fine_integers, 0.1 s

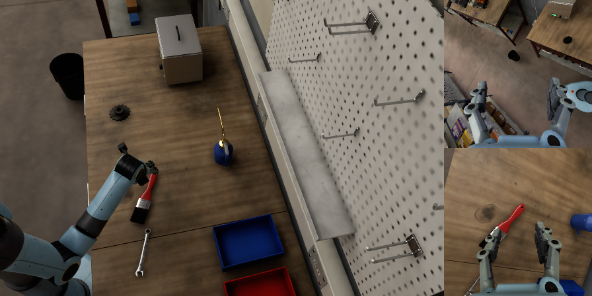R 468 -214 154, 34 19 -92, 88 -41 24, 65. L 256 496 815, 60 23 -77, -20 -89 -42, 104. Camera 53 -756 1344, 47 26 -84, 53 -84 4
46811,-21447,15370,25379,16847,6236,6500,25560,49559,81548,-26254,4555,-8266,10400

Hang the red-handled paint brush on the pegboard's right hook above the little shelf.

46367,-21237,14540,26613,14539,6527,6481,25572,49586,81535,-26252,4555,-8270,10400
